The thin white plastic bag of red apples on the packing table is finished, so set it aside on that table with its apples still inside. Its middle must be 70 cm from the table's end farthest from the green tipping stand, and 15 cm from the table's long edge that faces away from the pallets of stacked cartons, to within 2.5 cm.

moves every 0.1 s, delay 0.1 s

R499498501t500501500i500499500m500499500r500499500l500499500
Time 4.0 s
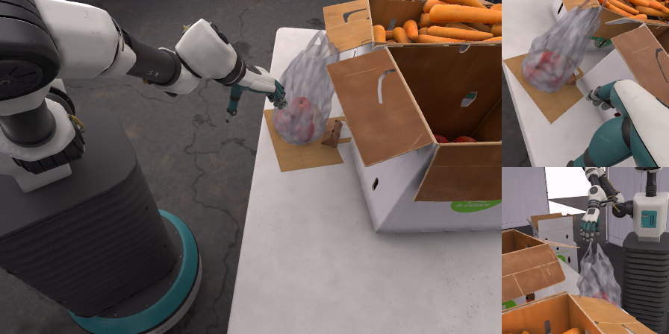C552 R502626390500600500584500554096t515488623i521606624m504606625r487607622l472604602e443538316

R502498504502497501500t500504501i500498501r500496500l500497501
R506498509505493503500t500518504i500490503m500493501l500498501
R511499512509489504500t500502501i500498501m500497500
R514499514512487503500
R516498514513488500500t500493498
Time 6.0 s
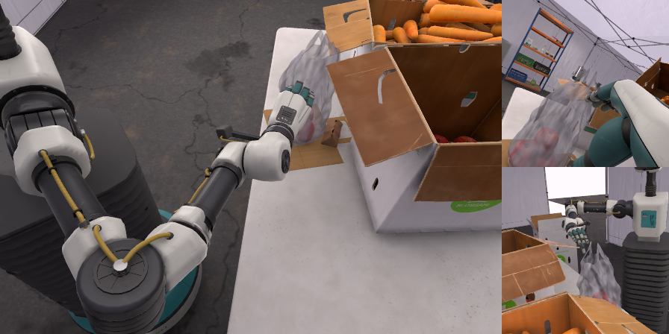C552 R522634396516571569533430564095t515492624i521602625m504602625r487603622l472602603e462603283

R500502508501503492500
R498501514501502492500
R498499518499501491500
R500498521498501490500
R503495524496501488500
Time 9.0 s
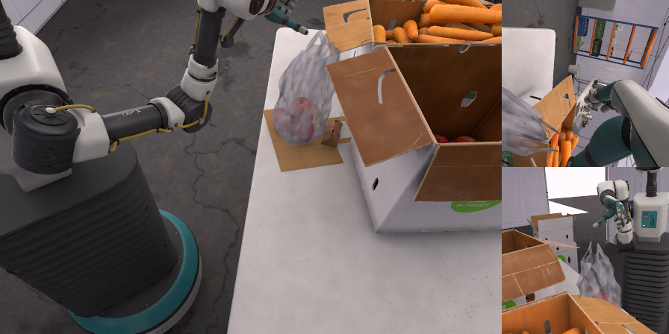C552 R531604443579558520474502597087t515495625i521597627m504599625r488599622l472602604e463640404

R532529508493500512500l500498501
R530528510496500511500i500504498l500498501
R524522511500499507500t500497499i500508498l500497501
R518517508502499504500t500505501i500503499m500497500
R516514502503501503500t500500499i500502499m500499500l500501500
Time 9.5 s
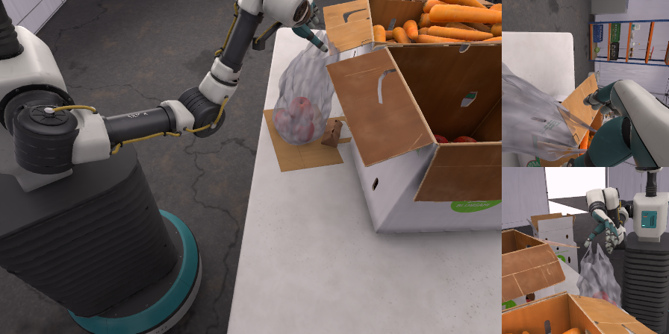C552 R544617447569571517473503596087t515496625i521599626m504598625r488598622l472598605e470637399

R510509498t500500499i500498499l500501500
R504503498t500504500i500499500m500499500
Rt500498500i500499500m500501500
Rt500498500
R498498501l500499500
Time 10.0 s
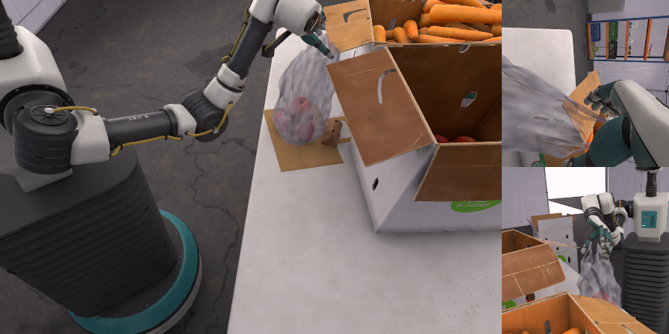C552 R548621447567572518474500597084t515497625i521597626m504597625r488598622l472599605e472638396

hold
hold
R497497501l501499501
hold
Rl500499500
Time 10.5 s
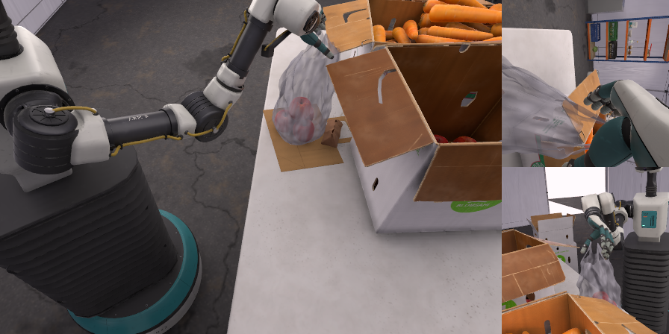C552 R548621447568572518474500597085t515497625i521597626m504597625r488598622l473597606e471638396

Rl500501500
hold
Rt500504500i500498499m500495500r500495500l500490503
Ri500497499l500499501
Rt500504500i500497500m500495500r500495500l500498501
Rt500504500i500495500m500495500r500495500l500491501
Rt500504500i500495500m500495500r500495500l500495502
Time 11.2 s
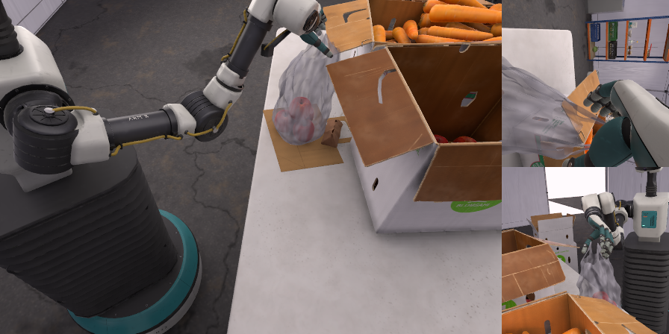C552 R548621447568572518474500597076t515501625i521593625m504592625r488592622l472593608e471638396

Rt500504500i500496500m500495500r500495500l500495500
Rt500504500i500495500m500495500r500495500l500496500
Rt500504500i500495500m500495500r500495500
Rt500504500i500495500m500495500r500495500l500496500
Rt500504500i500495500m500495500r500495500l500496500
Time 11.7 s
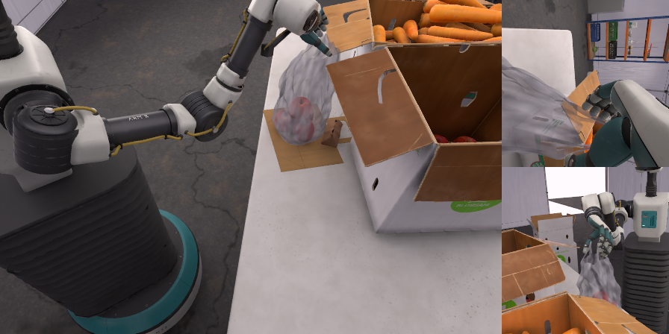C552 R548621447568572518474500597061t515507625i521585625m504583625r488584622l472583609e471638396

Rt500504500i500495500m500495500r500495500l500496500
Rt500504500i500495500m500495500r500495500l500496500
Rt500504500i500495500m500495500r500495500l500496500
Rt500504500i500495500m500495500r500495500l500496500
Rt500505500i500495500m500495500r500495500l500496500
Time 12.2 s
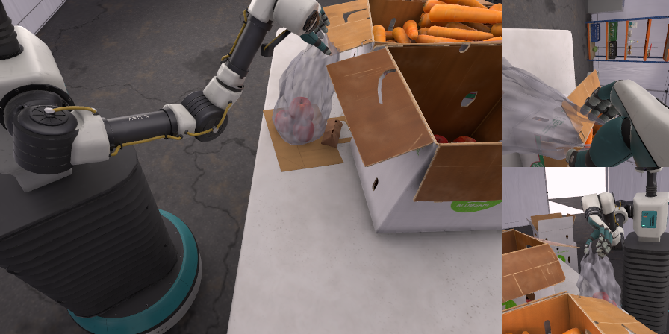C552 R548621447568572518474500597047t515513625i521577625m504575625r488576622l473576609e471638396

Rt500505500i500495500m500495500r500495500l500496500
Rt500505500i500495500m500495500r500495500l500495500
Rt500505500i500495500m500495500r500495500l500495500
Rt500505500i500495500m500495500r500495500l500495500
Rt500505500i500495500m500495500r500495500l500495500
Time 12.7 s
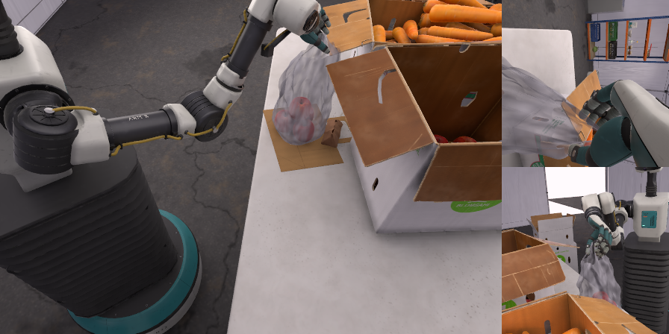C552 R548621447568572518474500597032t515521625i521569625m504567625r488568622l472569609e471638396

Rt500506500i500495500m500495500r500495500l500495500
Rt500506500i500495500m500495500r500495500l500494500
Rt500506500i500495500m500495500r500495500l500494500
Rt500506500i500495500m500495500r500495500l500494500
Rt500506500i500495500m500494500r500495500l500494500
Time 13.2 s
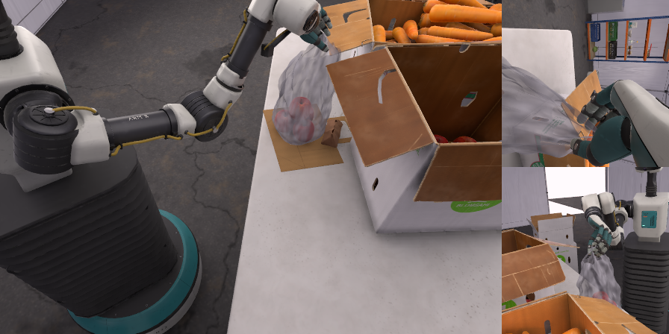C552 R548621447568572518474500597017t515529625i521562626m504560626r488560622l472561609e471638396

Rt500506500i500494500m500494500r500495500l500494500
Rt499506500i500494500m500494500r500495500l500494500
Rt499506500i500494500m500494500r500495500l501494500
Rt500507499i500494499m500494499r500495500
Rt500507499i500493498m500495499r500495500
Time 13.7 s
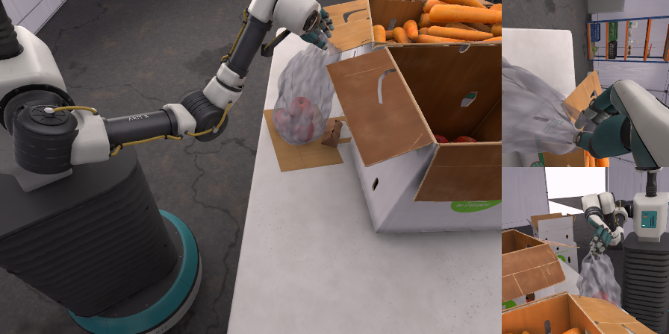C552 R548621447568572518474500597000t515537625i521553626m504551626r488552622l472551610e471638396

Rt500508499
hold
Rt501513496i500496499m500494497
Rt502525489i499489495m501490495
Rt504535482i498482492m501487493
hold
